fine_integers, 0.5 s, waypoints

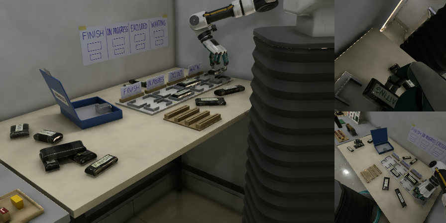R 182 -562 78, 1 0 -100, -75 67 0, 32, tips 16 22 124, 23 69 125, 6 69 126, -10 43 56, -22 42 51. Base. Camera 414 983 476, 1 -93 -37, -100 0 -3
18165,-56159,7823,-12814,28615,-8,3184,1572,2224,12428,2314,6944,12527,629,6872,12582,-979,4293,5593,-2183,4174,5130,0,0,0

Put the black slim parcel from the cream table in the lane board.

17848,-56742,7349,-12797,28608,44,1736,1772,4397,11832,2255,5857,12215,588,5755,12221,-988,4312,5559,-2131,4130,5176,-1,7,0
